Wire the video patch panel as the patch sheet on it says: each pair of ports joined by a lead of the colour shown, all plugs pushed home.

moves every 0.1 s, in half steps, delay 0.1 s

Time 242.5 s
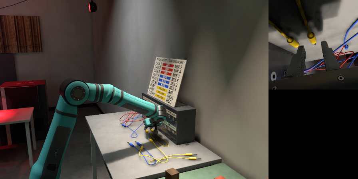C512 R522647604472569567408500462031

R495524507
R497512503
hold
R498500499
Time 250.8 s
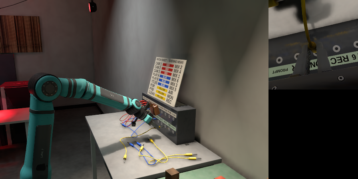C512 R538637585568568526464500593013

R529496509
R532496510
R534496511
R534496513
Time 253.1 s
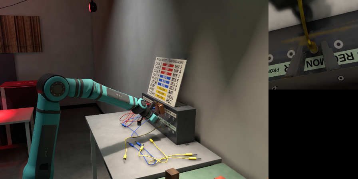C512 R546636588568568526464500593031

R464458471496490509500
R460452460492480514513
R465460453491468518500
R470470454489458519500
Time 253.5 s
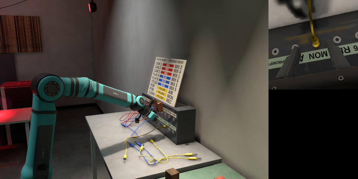C512 R541631584564571528459500591055

R478484455492452516505
R482494459494446510500
R486502461497440505500
R489510463500436500500
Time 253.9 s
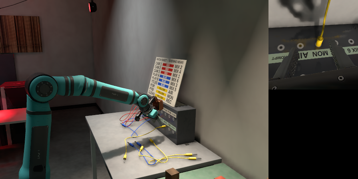C512 R537627577549578539437500578060

R490514465504434499500
R488516468507432496500
R486520466511426495500
R483524461513420495500
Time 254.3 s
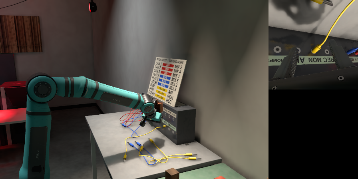C512 R535630571531578555413500549060

R483526455514414496500
R482526453514412498500
R483524456512418502500
R483520460512428504500
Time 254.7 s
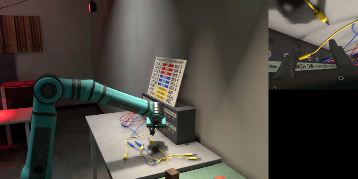C512 R533635564503573568400501503060

R485516468508446503500
R488512477506462503500
R492506485501478502500
hold
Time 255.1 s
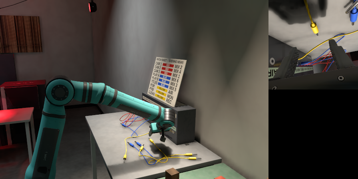C512 R531638558478569569405501468060

hold
hold
R494508510500500500472
R489522524
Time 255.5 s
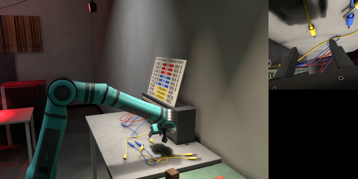C512 R530638557474568568407500464060

R484538537500502500500
R479550543
R481552538
R486546527500502500500
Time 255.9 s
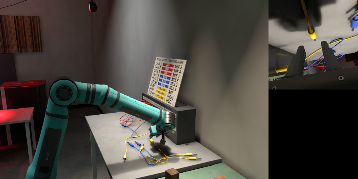C512 R528644563474568568406500465032

R492536514
R495526509
hold
R497504501
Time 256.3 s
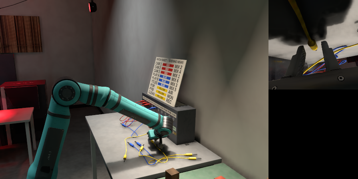C512 R527651567475568568406500465032

hold
R499498497501500498468
hold
hold
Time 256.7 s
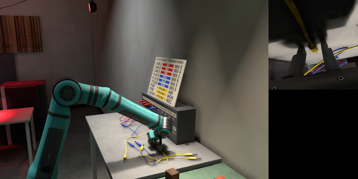C512 R526652567475568569406500465020

R498496499500500500500
hold
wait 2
R499486497
R499474497
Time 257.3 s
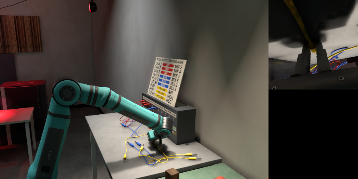C512 R526652567475568569406500465013

R499450497
R498428499
R499404497500502500500
R498388493500504500500
